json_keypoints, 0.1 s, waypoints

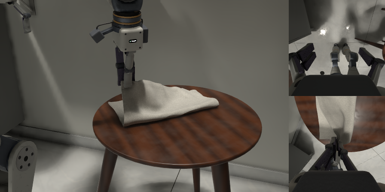R 225 -366 579, 11 9 -99, -76 -64 -15, 4. L 329 66 652, 0 0 -100, 0 -100 0, 120. Camera -475 -666 874, 86 31 -41, 33 -94 -2
{"right": {"points": [211.0, -376.5, 698.1, 233.6, -358.0, 581.1, 215.7, -373.0, 577.7]}, "left": {"points": [329.2, 66.3, 772.2, 329.1, -3.8, 652.3, 329.2, 136.2, 652.1]}}

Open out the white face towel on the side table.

{"right": {"points": [168.2, -416.4, 708.4, 190.6, -397.7, 591.5, 175.5, -410.4, 588.3]}, "left": {"points": [329.7, 65.3, 773.5, 329.6, -4.7, 653.5, 329.8, 135.3, 653.5]}}
